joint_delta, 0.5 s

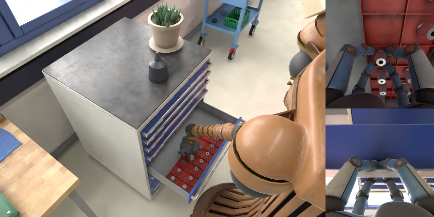R joints -47 -39 9 56 -137 -66 127, 296 -404 94, 99 -1 -14, 10 70 70, 6, tips 0 -15 176, 10 -3 174, 0 11 174, -11 1 174. L joints -79 49 116 52 -66 -48 53, 484 -152 32, 0 0 -100, -71 -71 0, 47, tips 0 34 179, 34 0 179, 0 -33 179, -34 0 179. Torso joints 409. Camera 129 574 1466, 40 -51 -77, -81 -59 -3

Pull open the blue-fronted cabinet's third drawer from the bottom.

R498498500501499500500494t500511494i488503492m500488492r512500493 L501500499499500500500485t500490500i490500498m500510498r509500498
